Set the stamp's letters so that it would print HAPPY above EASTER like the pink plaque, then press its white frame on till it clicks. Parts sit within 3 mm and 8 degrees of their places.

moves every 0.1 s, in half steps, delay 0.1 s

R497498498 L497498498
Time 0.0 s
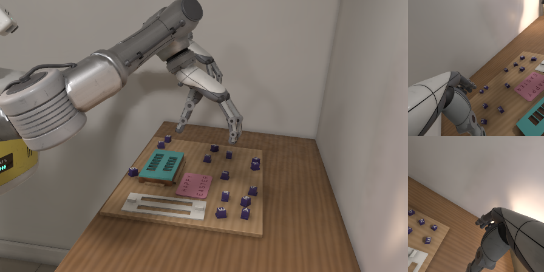C520 R507581477498600498596501473104t509490633i525612635m507613635r489613631e440554410 L500584603499600500403499526104t509510633i525388635m506387635r489387631e423584659

L499498497 B499500500
L504498498 B497500500
L508496495 B494500500
L512496495 B492500500
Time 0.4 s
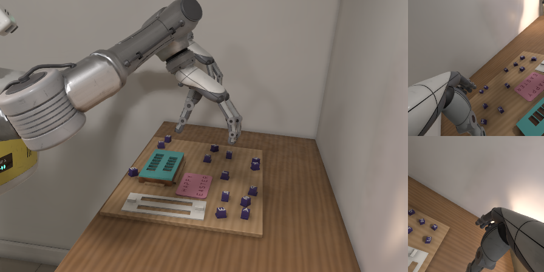C520 R506581477498600498596502473104t509490633i525612635m507613635r489613631e440554411 L500584603499600500403499526104t509510633i525388635m506387635r489387631e422583659

L516496493 B489500500
L521498492 B487500500
L521498492 B486500500
L522498490 B486500500
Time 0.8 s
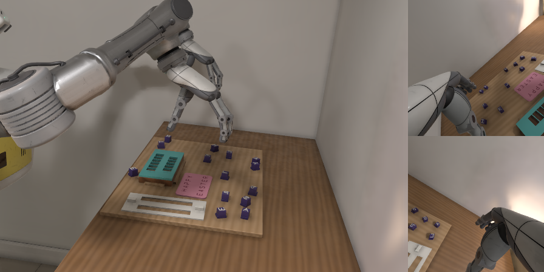C520 R501581478498600498596501473104t509490633i525612635m507613635r489613631e435554412 L500584603498600501403498526104t509510633i525388635m506387635r489387631e418577659

L524498491 B486500500
L524498491 B486500500
L521496492 B487500500
L514496492 B490500500
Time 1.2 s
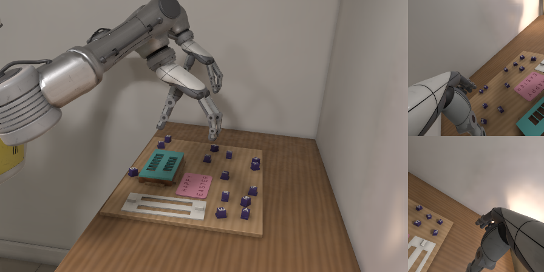C520 R495581480498600498596501473104t509490633i525612635m507613635r489613631e429554413 L500584603498600501403498526104t509510633i525388635m506387635r489387631e411566659

L510496494 B492500500
L509500496 B494500500
hold
hold
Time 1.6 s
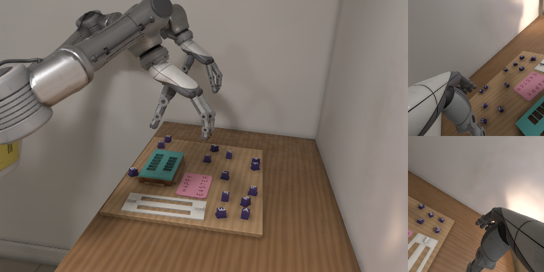C520 R492581480498600498596501473104t509490633i525612635m507613635r489613631e426554414 L500584603498600501403498526104t509510633i525388635m506387635r489387631e402551655

hold
hold
hold
hold
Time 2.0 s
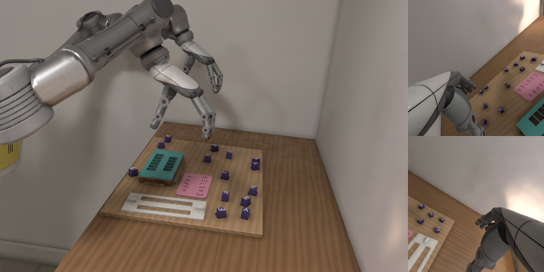C520 R493581481498600498596502473104t509490633i525612635m507613635r489613631e426554414 L500584603499600500403499526104t509510633i525388635m506387635r489387631e402551655

hold
R498494499 L496500500
R498488499e502492504 Le503498502
R497484498e503486502 Le507502509
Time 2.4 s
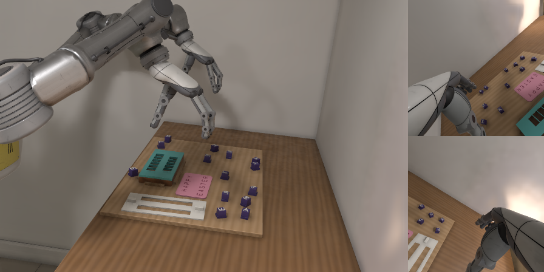C520 R493580481498600498596502473104t509490633i525612635m507613635r489613631e426554415 L500584603499600500403499526104t509510633i525388635m506387635r489387631e402551655

R496480500e502482501 Le510508511
R497478498e503480502 Le515518514
R497474498e503476502 L495502501e519526516
R498470499e502472504 Le516520512
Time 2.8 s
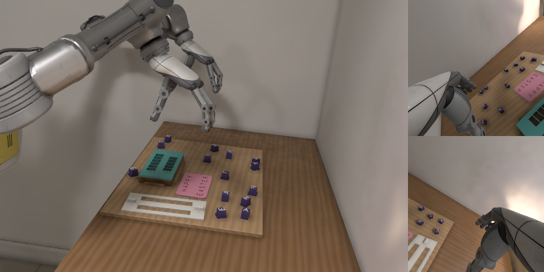C520 R492575481498600498596501473104t509490633i525612635m507613635r489613631e426550414 L501584602499600500403499526104t509510633i525388635m506387635r489387631e405555658

R497466498e502470504 Le511510509
R497462498e502468504 L493500500e507500509
R497460498e503464502 Le505492508
R497460498e502462504 Le503488507
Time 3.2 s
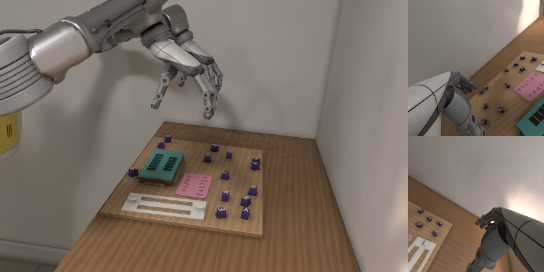C520 R492568481498600498596501473104t509490633i525612635m507613635r489613631e426543414 L500584603499600500403499526104t509510633i525388635m506387635r489387631e408558660

R497456498e502460504 Le502484504
R497456498e502460504 Le502484504
R497454498e502458504 Le500482504
R497454498e502458504 Le501482503
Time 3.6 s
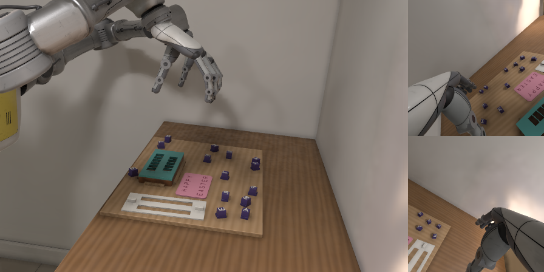C520 R492559481498600498596502473104t509490633i525612635m507613635r489613631e426534414 L500584603499600500403499526104t509510633i525388635m506387635r489387631e408556662

R497452498e502458504 Le501480503
R497454498e502458504 Le501480503
R497456501e502460504 Le501478503
R497456501e502460504 Le501480503
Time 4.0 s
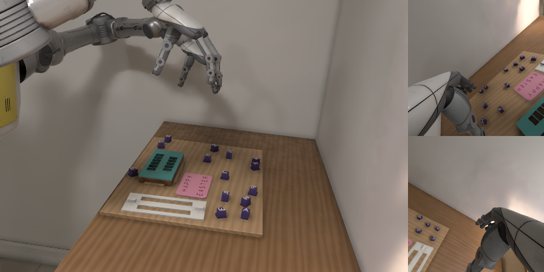C520 R492549481498600498596502473104t509490633i525612635m507613635r489613631e425524415 L500584603499600501403499526104t509510633i525388635m506387635r489387631e407553663

R497456498e502460504 Le501480503
R497458498e503462502 Le502480501
R497462498e503464502 Le502480501
R497466498e503466502 L496496500e502480501
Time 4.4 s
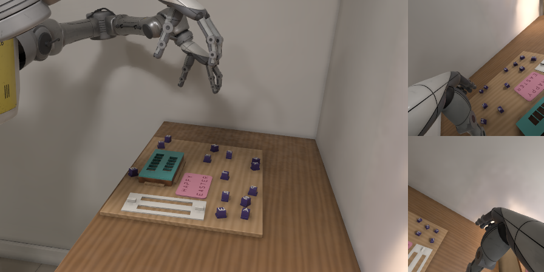C520 R493540481498600498596501473104t509490633i525612635m507613635r489613631e426515415 L500584603499600500403499526104t509510633i525388635m506387635r489387631e407548664

R497470498e503470502 Le502484501
R497472498e503474502 Le503488499
R497474498e502480504 Le503492499
R497478498e502484504 L497496498e504494498
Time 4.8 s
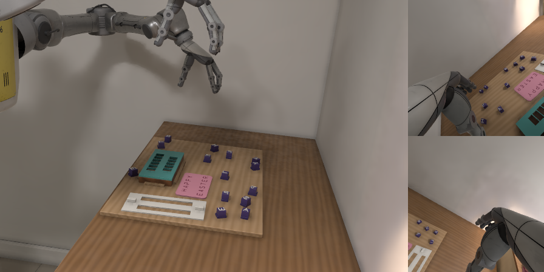C520 R493534481498600498596501473104t509490633i525612635m507613635r489613631e426508414 L500584603499600500403499526104t509510633i525388635m506387635r489387631e406545664

R497482498e502486504 Le504494498
R497486498
hold
hold
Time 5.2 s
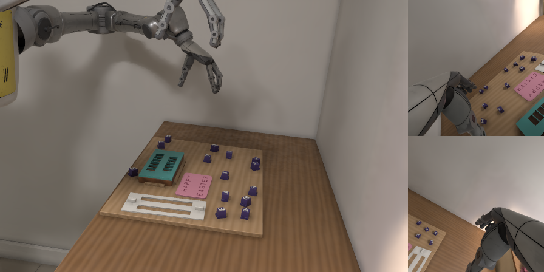C520 R493531481498600498596501473104t509490633i525612635m507613635r489613631e426505414 L500584603499600500403499526104t509510633i525388635m506387635r489387631e406543664

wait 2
Li498500500m499510500r500504501
Li495500500m499537491r499525499
Li493500500m499559467r499561478
Li494500500m501551450r500563450
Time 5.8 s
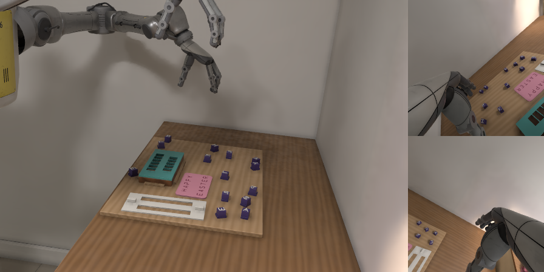C520 R493531481498600498596501473104t509490633i525612635m507613635r489613631e426504414 L500584603499600500403499526093t509510633i521388635m506413631r488404632e406543664

Lm501527460r502539444
Lm501507478r502510462
Lm501501491r501499488
Lr500500496
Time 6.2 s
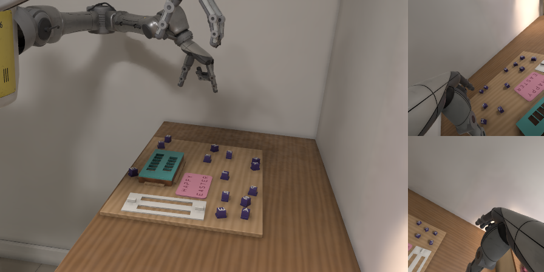C520 R493531481498600498596501473104t509490633i525612635m507613635r489613631e426504414 L500584603499600500403499526073t509510633i517388634m506453584r489456573e406543664

Lm500500498
hold
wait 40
L501506505500496500500t500497501i499504501
L509516512500490500500t501494501i499509501
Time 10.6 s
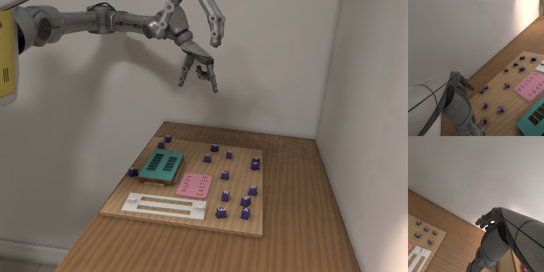C520 R493531481498600498596501473104t509490633i525612635m507613635r489613631e426504415 L500584603499600500403499526074t509510633i517388634m507453580r489457571e406543664

L518526520500484500500t501491501i499511501
L525534524500478500500t502490500i500511500
L528544528501474498500t501491500i500510500
L528550531501470498500t501491500i500511500
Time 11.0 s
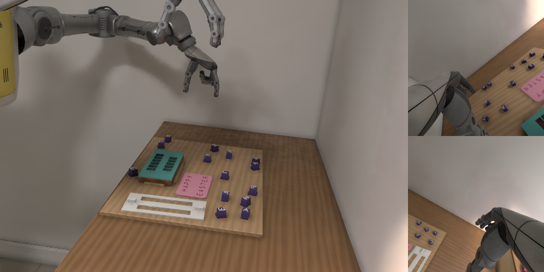C520 R493531481498600498596501473104t509490633i525612635m507613635r489613631e426504415 L504590607498600500401498515058t510501634i516400635m507453580r489457571e408547663

L527552530501468498500t501491500i500511500
L525554529501468498500t501490500i500511500
L522554525501468498500t501491500i500511500
L520552521501468498500t501491500i500505500
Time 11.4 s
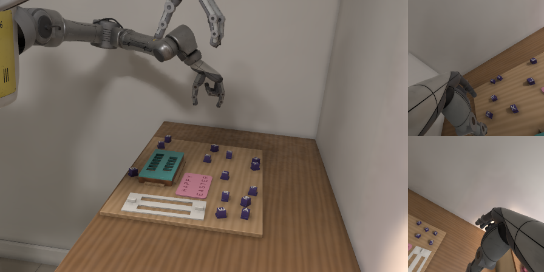C520 R493531481498600498596501473104t509490633i525612635m507613635r489613631e425504415 L511602614498600500400498492040t512489634i516414635m507453580r489457571e411557661

L519550518503468499500t501491500i500505500
L518550517503468499500t501492500
L514550515501468498500t500497499i501510499m500500499r500500499
L511548513501468498500t500502500i500501500m500501500r501500500
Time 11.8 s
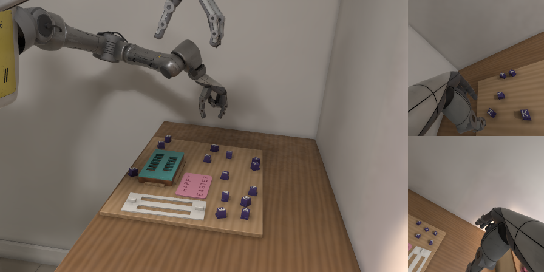C520 R493531481498600498596501473104t509490633i525612635m507613635r489613631e425504414 L516613618498600500405498468026t514479634i516421635m507453580r489457571e415568657

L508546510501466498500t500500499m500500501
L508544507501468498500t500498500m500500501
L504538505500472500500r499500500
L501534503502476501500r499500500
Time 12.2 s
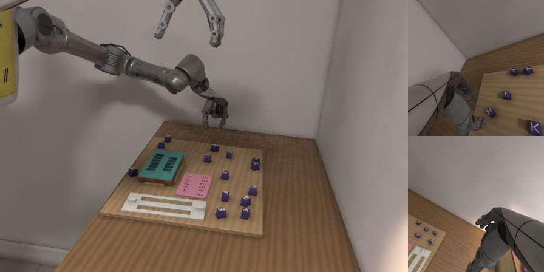C520 R493531481498600498596501473104t509490633i525612635m507613635r489613631e425504414 L518624621499600499416499446024t514478634i516422635m507453581r490457571e418579651

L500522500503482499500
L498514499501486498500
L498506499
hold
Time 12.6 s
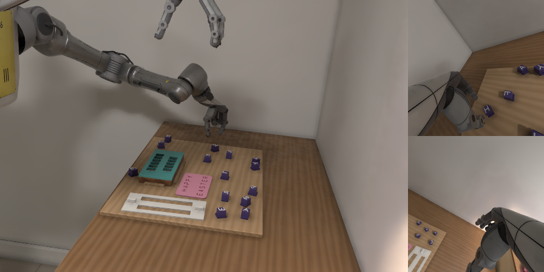C520 R493531481498600498596501473104t509490633i525612635m507613635r489613631e425504414 L519630621499600499425499434023t514476634i516422635m507453581r489457571e421584648

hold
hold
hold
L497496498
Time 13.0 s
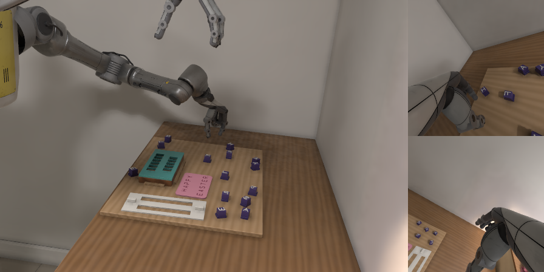C520 R493531481498600498596501473104t509490633i525612635m507613635r489613631e425504415 L519630621499600499425499434023t514476634i516422635m507453581r489457571e421584647

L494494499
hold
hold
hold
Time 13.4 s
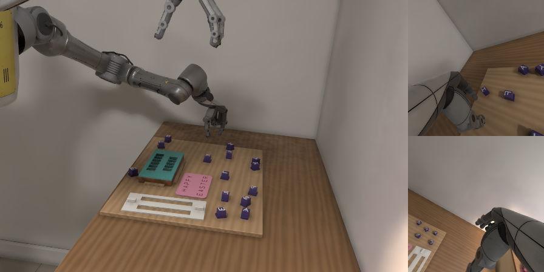C520 R493531481498600498596501473104t509490633i525612635m507613635r489613631e425504415 L519630621499600499425499434023t514476634i516422635m507453581r489457571e420584648

L506496501
L516496505500498500500
R497498498 L527496509
L535498512500498500500
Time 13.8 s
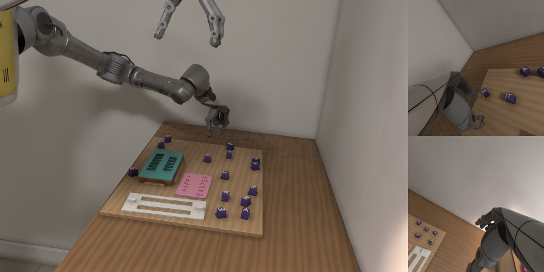C520 R493531481498600498596501473104t509490633i525612635m507613635r489613631e425504415 L521630622499600499426498433023t514476634i516422635m507453581r489457571e422584647

L542502516500496500500
L545506518501496498500e535498472
L541512517501496498500
L531516514501494498500
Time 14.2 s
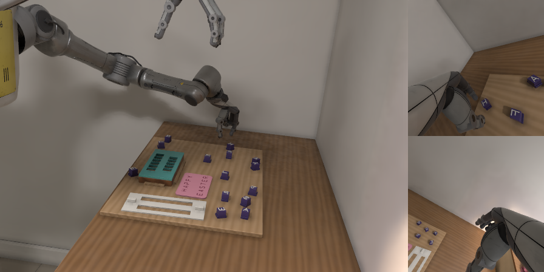C520 R493531481498600498596501473104t509490633i525612635m507613635r489613631e425504414 L531631626498600499427498431023t514476634i516422635m507453581r489457571e428584642

L516518507
L508514502501496498500
L500508500501498498500
hold
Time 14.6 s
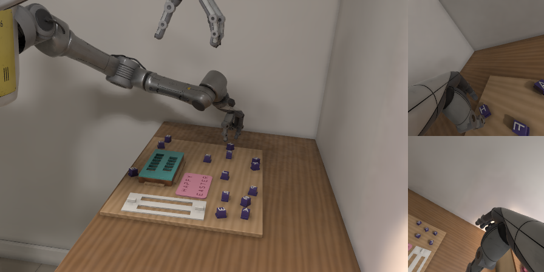C520 R493531481498600498596501473104t509490633i525612635m507613635r489613631e425504414 L535635628498600499430498429023t514476634i516422635m507453581r489457571e432585638

hold
hold
L498500499
L498504499
L499506497
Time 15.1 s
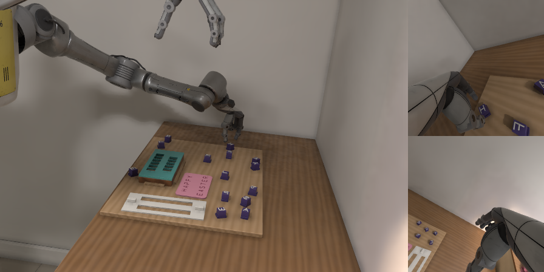C520 R493531481498600498596501473104t509490633i525612635m507613635r489613631e425504414 L535636628499600500430499429023t514476634i516422635m507453581r489457571e432586638

L499508497
L499508497
L497508498
L497508498
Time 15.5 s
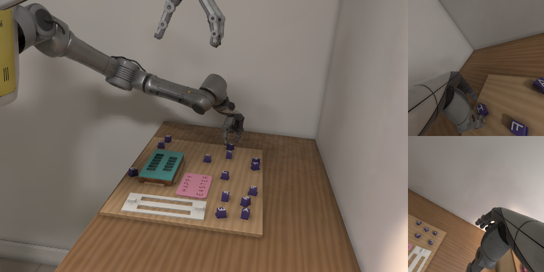C520 R493531481498600498596501473104t509490633i525612635m507613635r489613631e426504414 L535638628499600499429499429023t514476634i516422635m507453581r489457571e432587637

L498510499
L498510499
L498508496
L498504496
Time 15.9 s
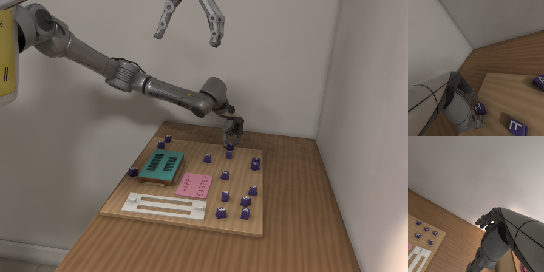C520 R493531481498600498596501473104t509490633i525612635m507613635r489613631e426504414 L536641628499600500430499429023t514476634i516422635m507453581r489457571e432588637

L497500498
hold
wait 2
Lt501497500i500504500
Lt501496500i500505500
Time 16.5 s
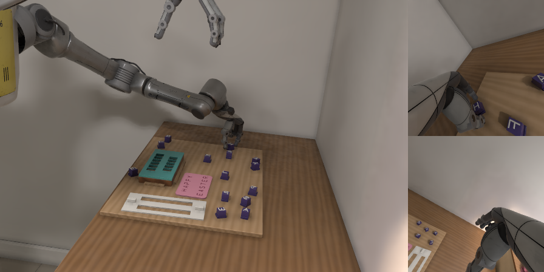C520 R493531481498600498596501473104t509490633i525612635m507613635r489613631e426504414 L535642627499600499430499429023t514476634i516422635m507453581r489457571e431589636

Li500505500
Lt501497500i500505500
Lt501497500i500505500
Li500505500
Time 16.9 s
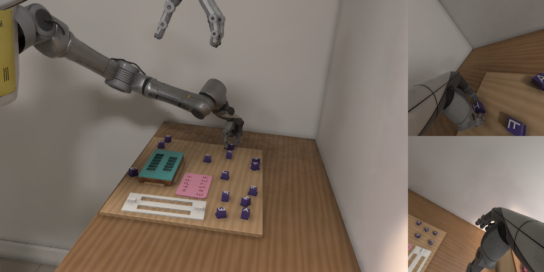C520 R493531481498600498596501473104t509490633i525612635m507613635r489613631e426504414 L535642627499600499430499429015t515472634i517428636m507453581r489457571e431589636

Lt500497501i500506500
Lt500497501i500506500
Lt501496500i501506500
Lt501494500i501506500
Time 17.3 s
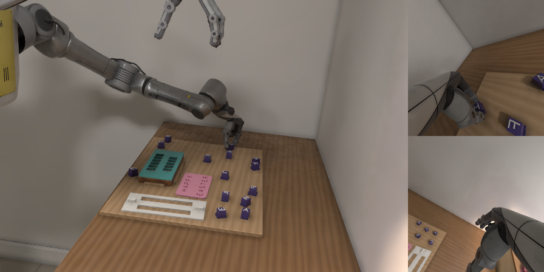C520 R493531481498600498596501473104t509490633i525612635m507613635r489613631e426504414 L535642627499600499430499429009t515469635i517434636m507453581r489457571e431589636

Lt501495499i501504499
Lt501491498i501508497m500500498r500500498
Lt501487496i501512495m500500496r500500497
Lt501487496r500500497
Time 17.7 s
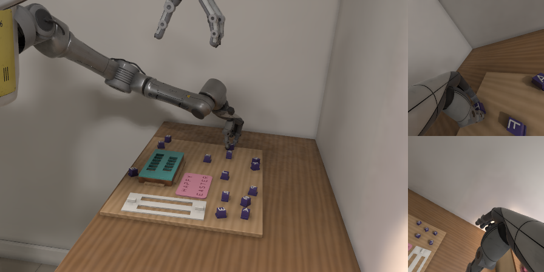C520 R493531481498600498596501473104t509490633i525612635m507613635r489613631e426504414 L535642627499600499430499429007t516467635i517436636m507453580r489457570e431589636

Lt501488496i502512496m500500497r500500497
Lt501488496m500500497r500500497
Lt501488497m500500497r500500497
hold
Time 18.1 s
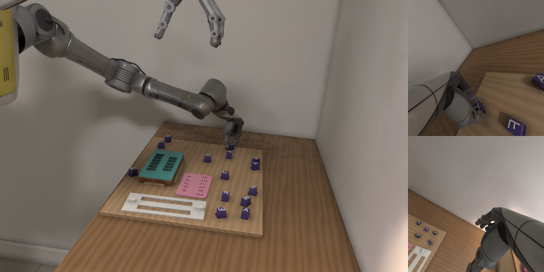C520 R493531481498600498596501473104t509490633i525612635m507613635r489613631e426504414 L535642627499600499430499429007t516467634i517436636m507453575r489457566e431589636

Lt501488497m500500497r500499497
L497490498
L497478498t501488497m500500497r500499497
L495464497t501488497m500500497
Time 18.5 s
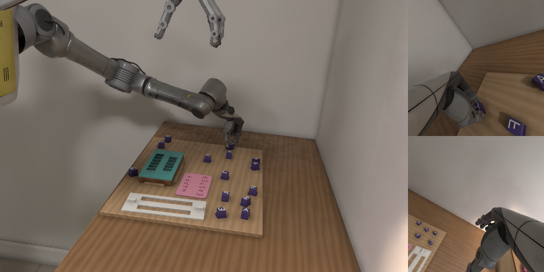C520 R493531481498600498596501473104t509490633i525612635m507613635r489613631e426504414 L535641627499600500430499429007t516467634i517436636m507453572r489456563e431588636

L492452493
L485446482500506500500t501488497m500499497r500499499e501476514
L474444466500516500500
L462454454500522500500
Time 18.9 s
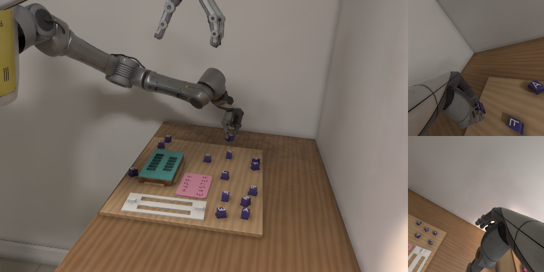C520 R493531481498600498596502473104t509490633i525612635m507613635r489613631e425504414 L533631624499600500427499432007t516467634i517436636m507452569r489455561e431585639

L457466447499524502500t501488497r500499499
L455474443499524502500
L453480442499522502500
L451486441499520502500
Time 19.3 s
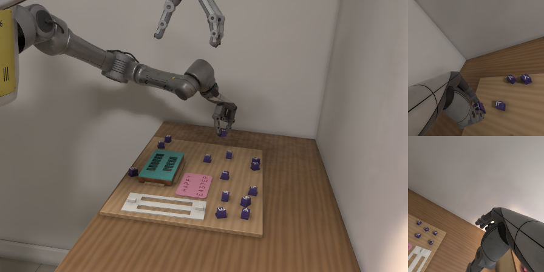C520 R492531481498600498596502473104t509490633i525612635m507613635r489613631e425504414 L525624613499600500416499445007t516467634i517436636m507452568r489454560e427582644

L452490439499518502500
L452492439499518502500e493502503
L452494439499516502500
L452492439500516500500
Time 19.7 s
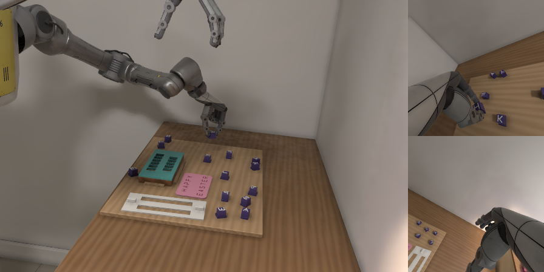C520 R493531481498600498596502473104t509490633i525612635m507613635r489613631e426504414 L515622600499600500410499457007t516467634i517436636m507452568r489454560e423582646

L451492438500516500500
L451492441499516502500
L451494441499516502500e503506495
L451496441499516502500
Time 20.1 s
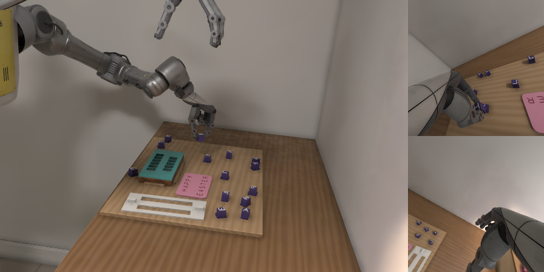C520 R493531481498600498596502473104t509490633i525612635m507613635r489613631e426504414 L505621587499600500405499468007t516467634i517436636m507452568r489454560e422584646

L452498439499518502500
L453500437499518502500
L452500439500518500500
L452502439500520500500
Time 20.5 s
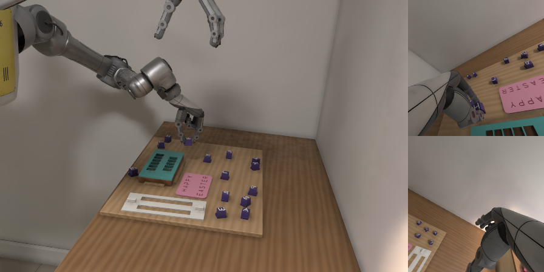C520 R493531481498600498596502473104t509490633i525612635m507613635r489613631e426504414 L495621574499600500402499481007t516467634i517436636m507452568r489454560e423587644

L452506439499522502500
L455512443499526502500e504512489
L459522448499530502500
L469530458499528502500
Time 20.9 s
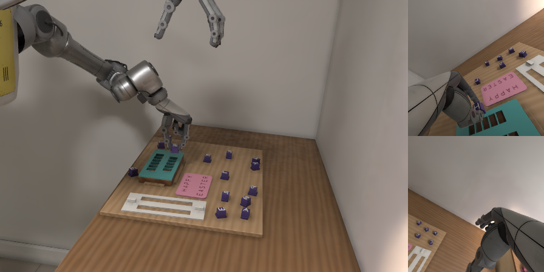C520 R493531481498600498596501473104t509490633i525612635m507613635r489613631e426504414 L486624562499600501400499498007t516467634i517436636m507452568r489454560e424591641

L479536473498520499500
L488536486498512499500
L495532492
L498518496
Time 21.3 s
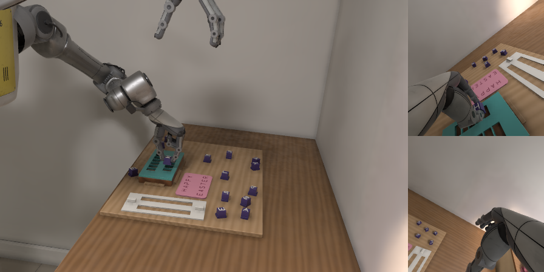C520 R493531481498600498596501473104t509490633i525612635m507613635r489613631e426504415 L482631557499600501401499512007t516467634i517436636m507452568r489454560e421594640

L497506498
hold
hold
hold
L498500499
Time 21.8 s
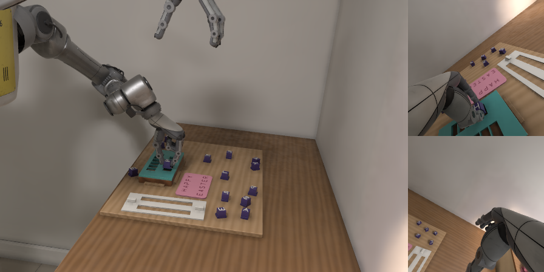C520 R493531481498600498596501473104t509490633i525612635m507613635r489613631e426504414 L482633557499600500401499512007t516467634i517436636m507452568r489454560e420595640

L498502499
L500504500
L500508500
L498506499
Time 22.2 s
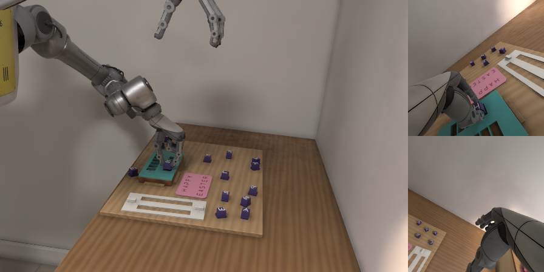C520 R493531481498600498596501473104t509490633i525612635m507613635r489613631e426504414 L483634557499600500401499512007t516467634i517436636m507452568r489454560e420596640

L497502501
L497500501
L497500498
L497502498
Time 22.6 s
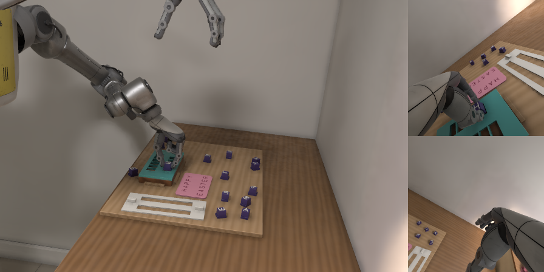C520 R492531481498600498596501473104t509490633i525612635m507613635r489613631e426504414 L483635557499600500401499512007t516467634i517436636m507452568r489454560e419596640

L498502499
L498502499
L498496499
hold
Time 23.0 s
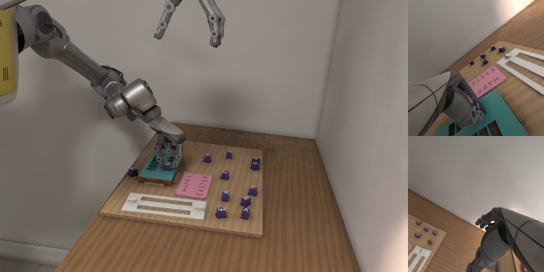C520 R493531481498600498596501473104t509490633i525612635m507613635r489613631e426504415 L483636557499600500401499512007t516467634i517436636m507452568r489454560e419597640

L498496499
hold
hold
hold
